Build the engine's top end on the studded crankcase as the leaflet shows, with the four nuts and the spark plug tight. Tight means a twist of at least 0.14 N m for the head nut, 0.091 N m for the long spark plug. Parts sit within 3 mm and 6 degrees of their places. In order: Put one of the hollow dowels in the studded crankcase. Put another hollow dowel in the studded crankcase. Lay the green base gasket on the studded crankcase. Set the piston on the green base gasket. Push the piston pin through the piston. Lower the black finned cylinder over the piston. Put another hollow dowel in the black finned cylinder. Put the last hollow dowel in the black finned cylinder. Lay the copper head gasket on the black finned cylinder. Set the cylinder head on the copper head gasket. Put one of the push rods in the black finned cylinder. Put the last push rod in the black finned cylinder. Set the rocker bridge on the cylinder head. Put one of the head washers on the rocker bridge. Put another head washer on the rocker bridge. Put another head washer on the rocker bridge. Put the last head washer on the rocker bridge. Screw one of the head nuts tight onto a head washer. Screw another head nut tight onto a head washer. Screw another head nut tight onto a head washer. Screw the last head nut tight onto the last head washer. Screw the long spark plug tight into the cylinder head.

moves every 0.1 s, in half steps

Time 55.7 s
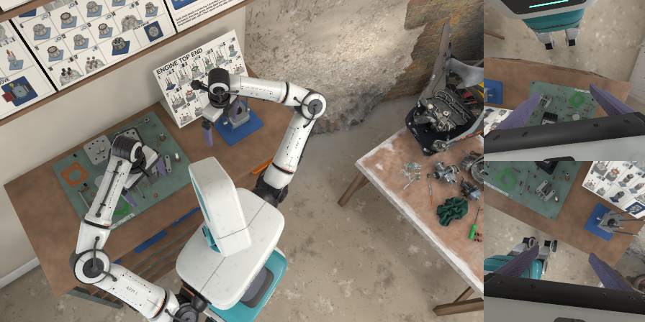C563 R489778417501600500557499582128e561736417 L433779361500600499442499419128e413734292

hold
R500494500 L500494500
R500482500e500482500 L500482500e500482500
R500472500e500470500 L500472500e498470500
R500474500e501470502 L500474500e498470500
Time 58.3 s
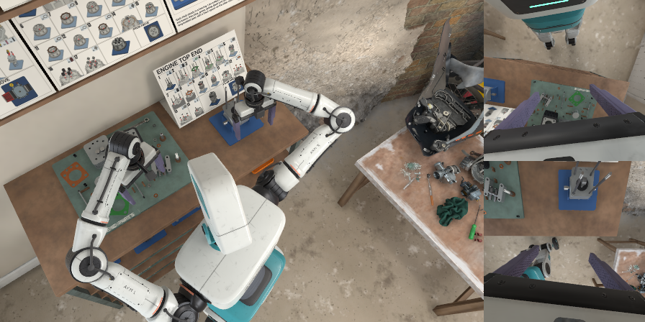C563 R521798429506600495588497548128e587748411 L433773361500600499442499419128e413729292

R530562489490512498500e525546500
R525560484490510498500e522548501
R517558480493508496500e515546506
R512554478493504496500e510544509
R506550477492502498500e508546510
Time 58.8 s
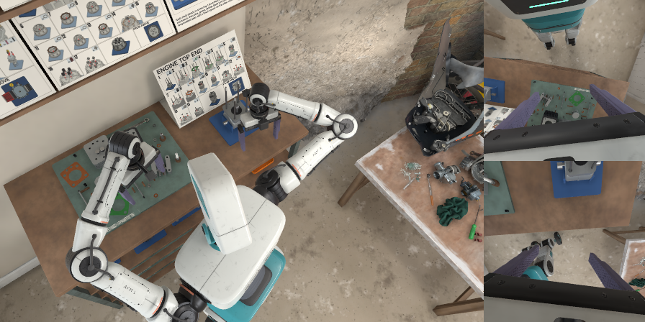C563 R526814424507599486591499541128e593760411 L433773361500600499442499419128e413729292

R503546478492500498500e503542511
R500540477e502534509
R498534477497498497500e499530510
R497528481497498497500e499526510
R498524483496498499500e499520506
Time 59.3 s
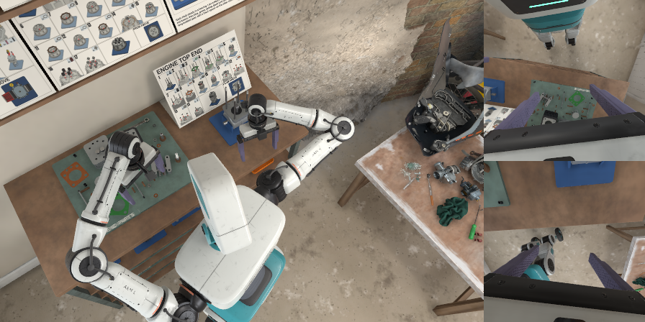C563 R525824418509598482591499542128e593770414 L433773361500600499442499419128e413729292

R497520487496498499500e500520506
R499514489e497514505
R498508493e499510504
Re502504500
R500500500500498500500
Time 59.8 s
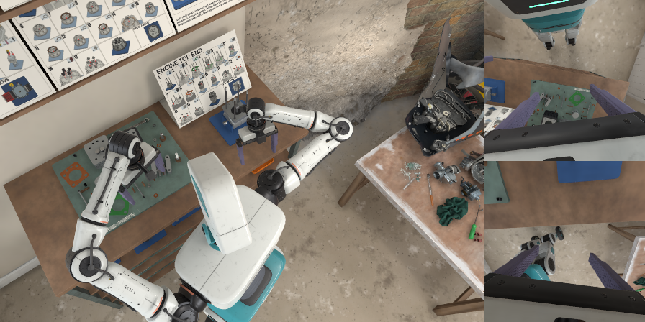C563 R525826416510598481590500543128e593773415 L433773361500600499442499419128e413729292

hold
R500500500
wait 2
L495502503502500500500
L486504507505502503500
L477506511509502506500
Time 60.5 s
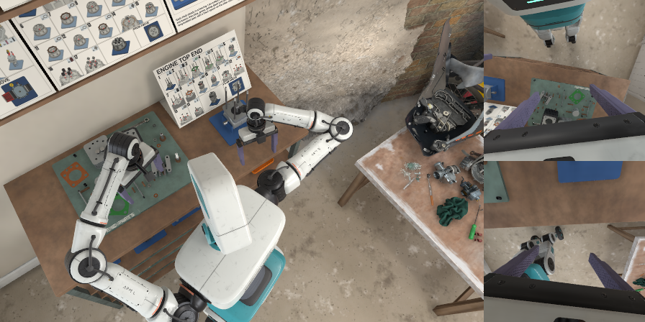C563 R525826416510598481590500544128e593773415 L431774363498600502441500419128e412729292

L467506514513504507500
L456508520516506510500
L445508523519508515500e485504471
L437508528522510518500e482506465
L429506529526512521500e479510462
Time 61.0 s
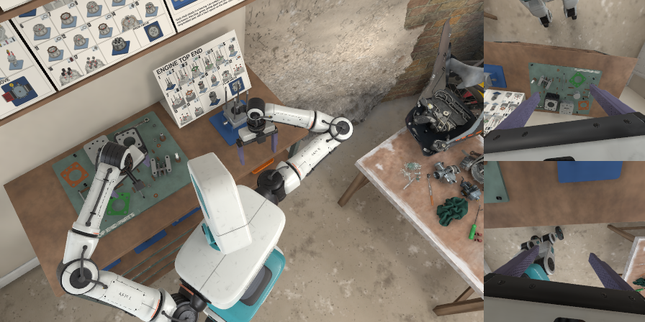C563 R525826416510598481590500544128e593773415 L417776369486597520435506424128e408731286

L420504529529514526500e476516457
L415496528530518530500e473518450
L411490527530520534500e474520446
L411484527530524538500e475524442
L418478523530528545500e476528438
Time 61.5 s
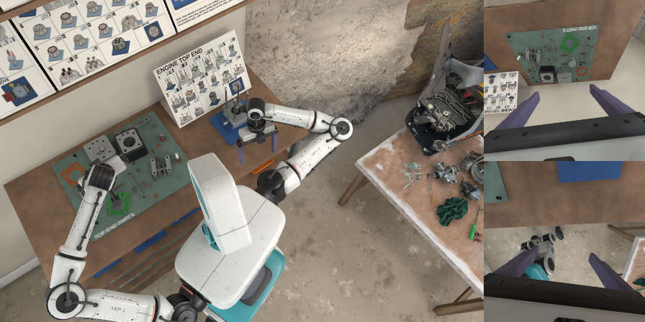C563 R525826416510598481590500544128e593773415 L393773377465580550420502441128e401736272

L425472518529532549500e478532433
L437466513528536554500e481536429
L455460507526540560500e484540426
L474452504526540562500e488542425
L491436502530540561500e494544426
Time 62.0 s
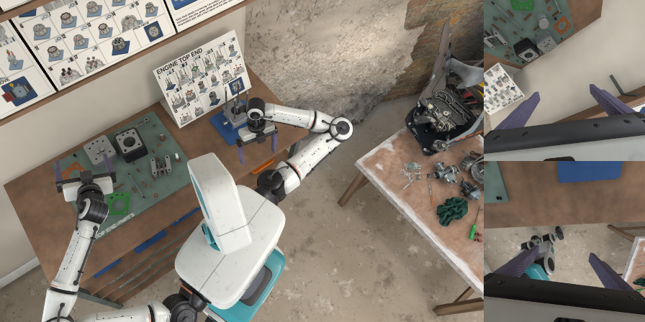C563 R525826416510598481590500544128e593773415 L380762380456540581411467469128e396746253

L505418497534538560500e497546431
L519408488537536559500e500548436
L536406478536534561500e505546439
L551406468536534563500e508546442
L568406459534536562500e511540447
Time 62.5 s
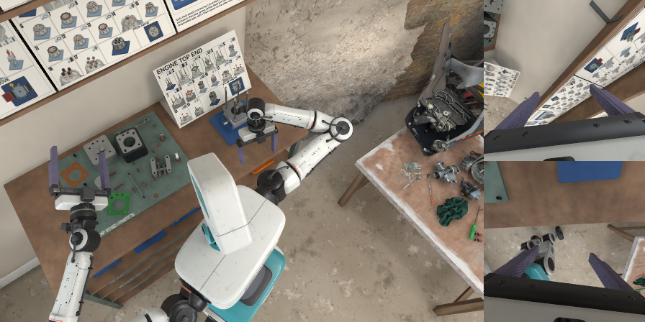C563 R525826416510598481590500543128e593773415 L390737374479490597433429478128e397758236

L580418452528538561500e514534452
L588446444519536563500
L589480440511534565500e518534455
L585516439502532566500
L573556438490528565500
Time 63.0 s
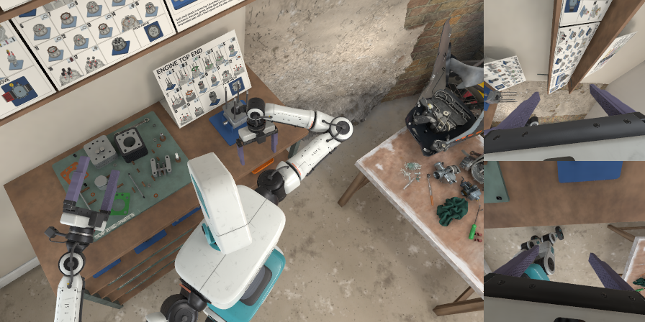C563 R525826416510598481590500544128e593773415 L412732358521480596480403484128e402766223

L556584440482524564500e524530461
L536608441472520563500e524530463
L509630438463512559500e524528469
L484638432458506553500
L463642427452500550500
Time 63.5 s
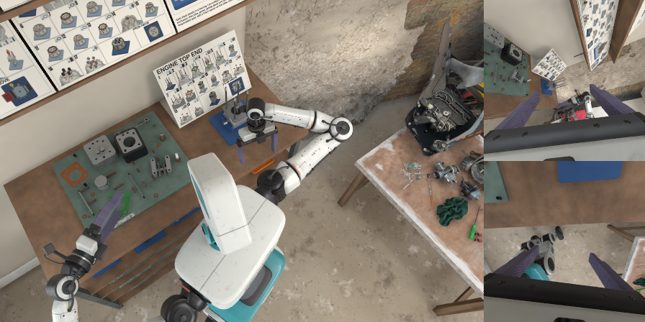C563 R525826416510598481590500543128e593773415 L416765340532525591533407514128e409774212

L444638418449494547500
L430630408449490541500
L423618398446484534500
L419606389447480530500
L421590381448478526500
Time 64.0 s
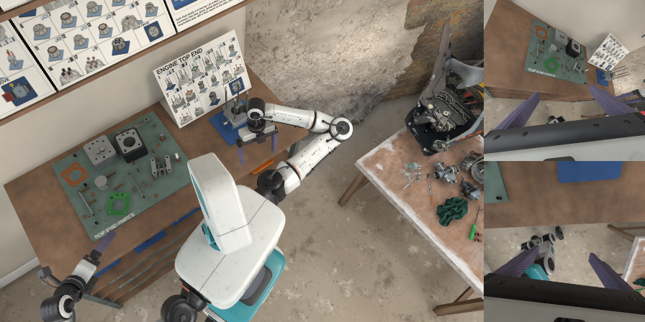C563 R525826416510598481590500544128e593773415 L396798313505572570555440558128e418780204

L426574378451476523500
L432560378454474519500
L441546382457472516500
L452534387460472513500
L462526396465474510500
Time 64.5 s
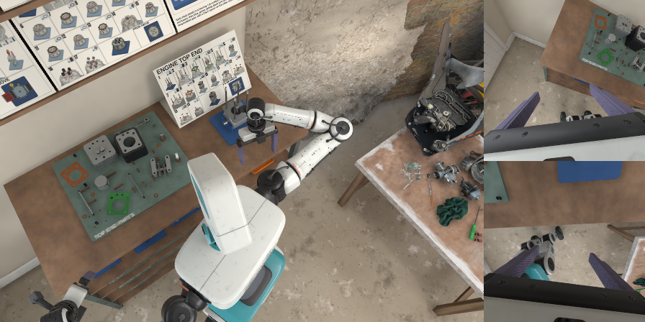C563 R525826416510598481590500543128e593773415 L379811280479592534544478587128e425783200

L472518406471478507500
L479510420476480506500e512510495
L486506434478482505500
L490504448483486504500
L495504464489490503500
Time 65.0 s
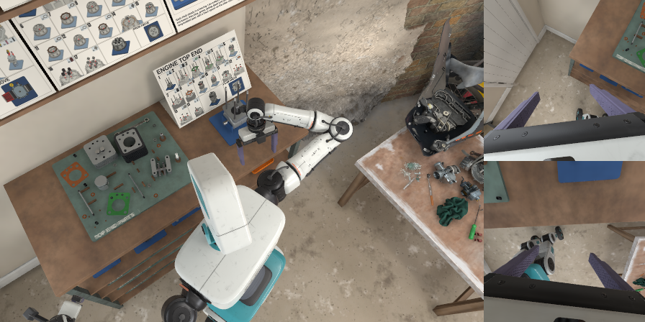C563 R525826416510598481590500543128e593773415 L375814261471595512529497596128e429785198

L497502479493494502500
L498500491
hold
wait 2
B500500499
B499500495
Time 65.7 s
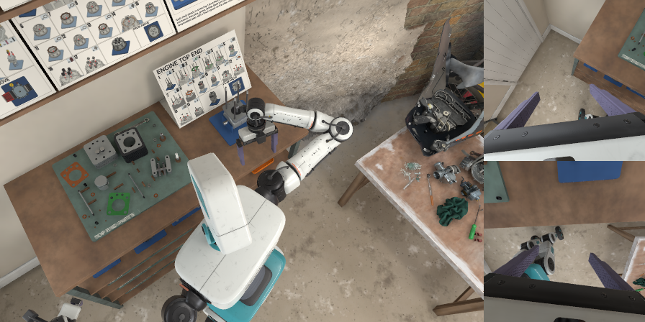C563 R525826416510598481590500543128e593773415 L374814259470595509528499596128e429785197

B498500487
B496500479
B494500472
B493500465
R502500499 B492500459
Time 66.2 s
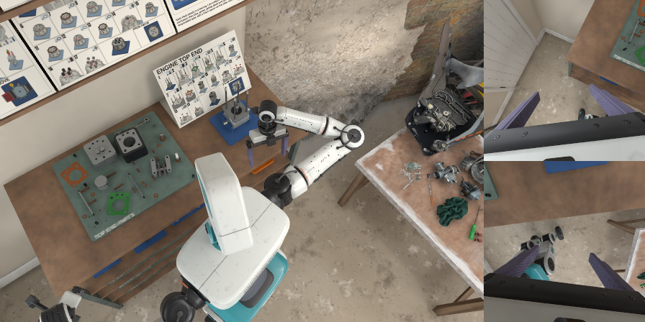C563 R536826413508598480593500535128e604773406 L372814269471595512536499593128e422785203

L500500502 B491501452
B490501446
B489501440
B488500435
L501500502 B487501431
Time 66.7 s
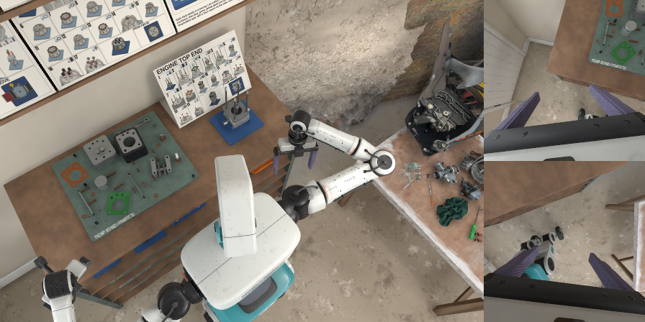C563 R562826401504598479599500515128e627773380 L371814296474595518555499584128e406785221

R502500500500502500500 B486501427
L500500500 B486501424
B486501421
R500500500 B485501419
B484501417
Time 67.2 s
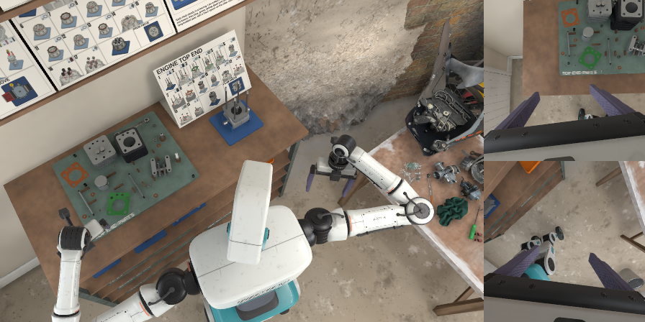C563 R592827376497598479599500485128e648773337 L379814331480595524577500564128e390785249

B484501417
B485501417
B485501418
B485501419
B485501421
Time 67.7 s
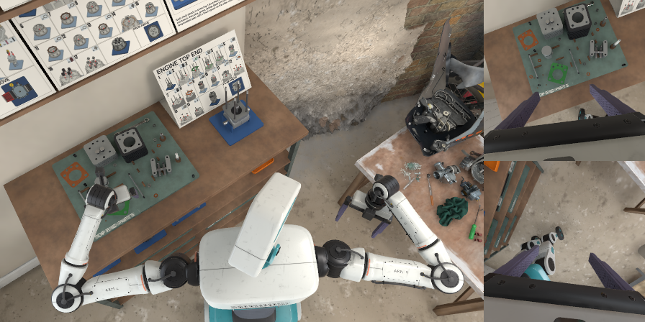C563 R615826341490598481589500455128e656773286 L399814364489595529593500537128e384785283

B486501424
B486501428
B487501432
B488501436
B489501441
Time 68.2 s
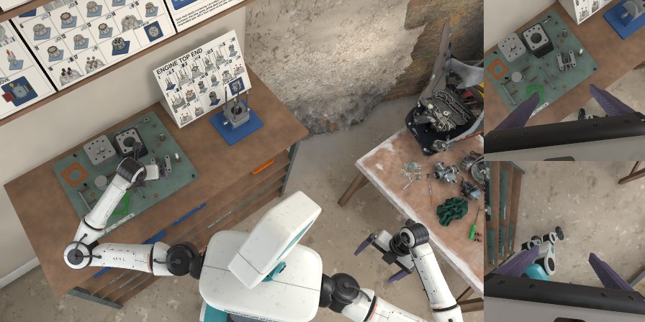C563 R626826307486598484574500433128e650773243 L423814387497595531599500511128e387785313

B490501447
L498500500 B491500454
B493500460
R500500502 B494500467
B495500474
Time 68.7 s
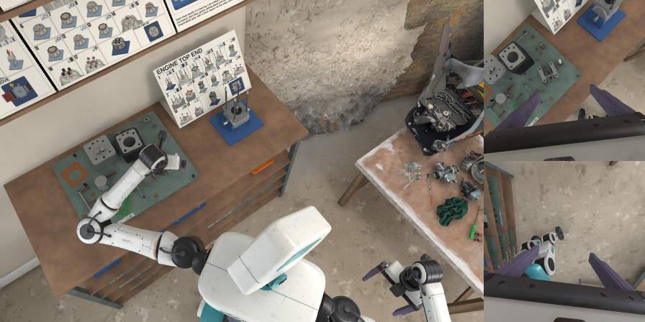C563 R627826284483598487561500421128e640773217 L441814397502595531600500494128e393785330

B496500481
L498500500 B498500488
R500500502500498500500 L498500500 B501500496
B508500500
B519500500
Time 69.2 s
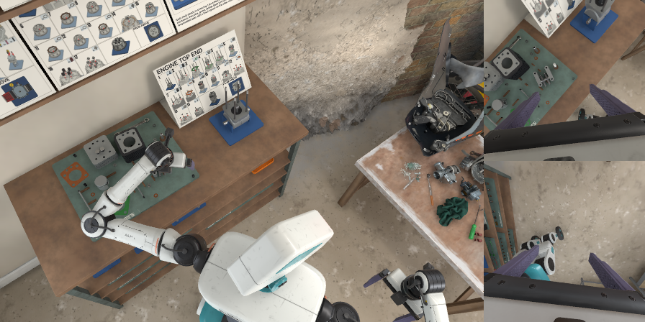C563 R627826280483598487559500419128e638773213 L445814400504595532600499490128e395785335

B532500500
B544500500
B553500500
B559500499
B562500499
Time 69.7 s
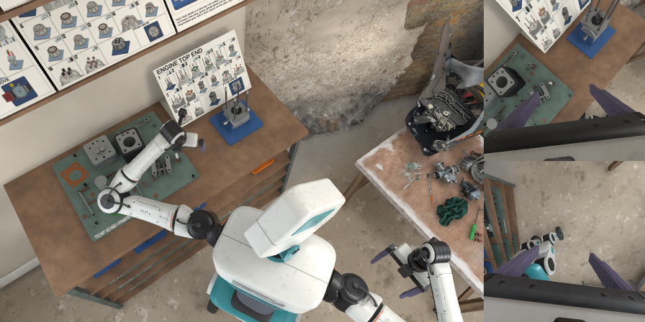C563 R637826302483598487559500419128e649773235 L456814422504595532600499490128e405785357

B562500500
B560500500
B554500500
B546500500
B536500500
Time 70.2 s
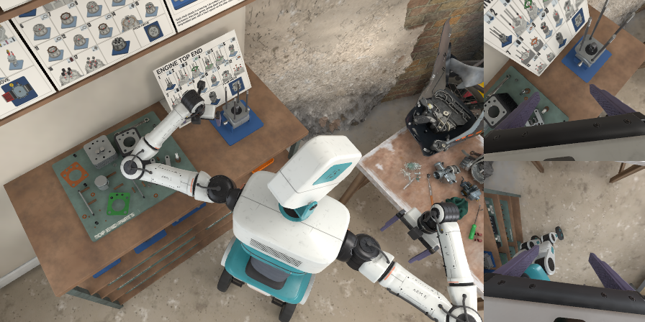C563 R651827331483598487559500419128e662773264 L469814451504595531600500490128e418785385

B525500500
B512500500
B503500504
B502500513
B506500525
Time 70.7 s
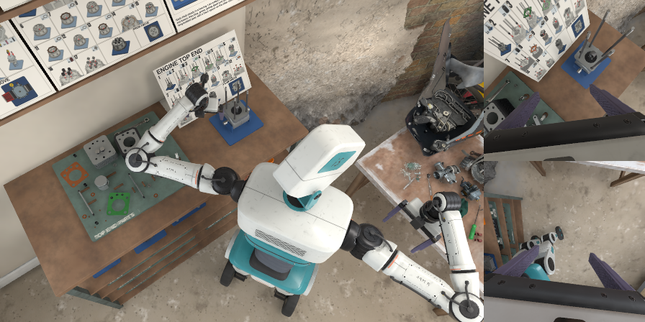C563 R653826338483598487560500420128e666773272 L470814455503595531600499492128e420785390

L500502502 B510500537
R501500504 B512501548
B514501558
L498500500 B516501565
L498500500 B518501570
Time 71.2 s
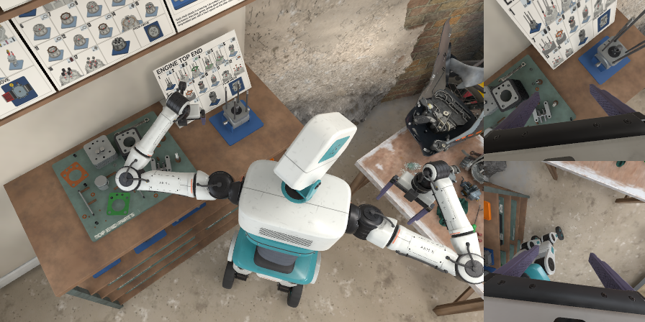C563 R653826366486598484574500433128e677773303 L450814445497595532599499511128e414785371

R501502502 B518501574
R500500502 B518501577
B518501577
B518501575
B517501571
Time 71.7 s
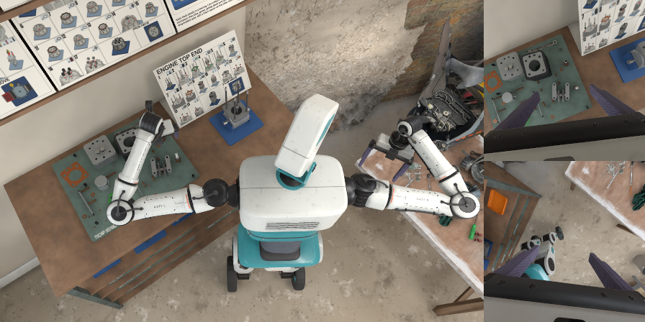C563 R642826405491598480590500457128e684773351 L425814423488595529592499539128e412785341

B516501565
B514501558
L500500500 B512501549
R500500498 B509501538
B506500527
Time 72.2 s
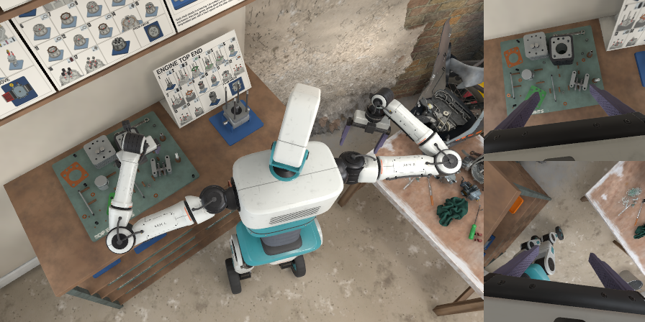C563 R627826430495598479597499476128e679773386 L411814403483595526582499557128e415785321

L502500500 B503500515
R502500499 L501500502
L501500502
hold
hold
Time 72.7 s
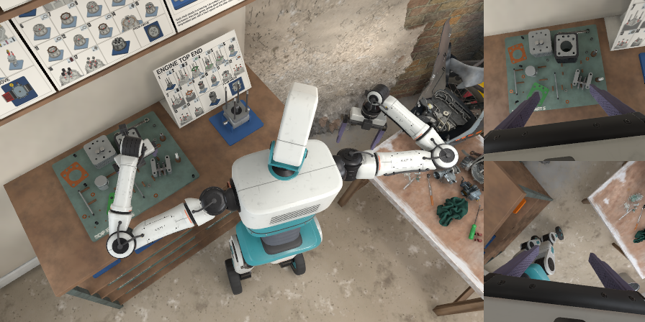C563 R625826432496598479598500479128e678773390 L410814401482595526581499559128e415785318

hold
L507502506500510500483
L514504512502520500460
L519506515501528502460
L522506518501532502460
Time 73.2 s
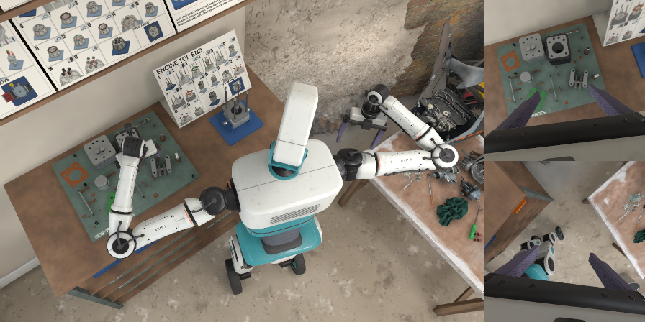C563 R625826432496598479598500479128e678773390 L413815403485595529589500545113e415785318

L526506521501534502460
L526508521502536500460
L526510519502536500460
L529512518502536500460
L531514516502536500500
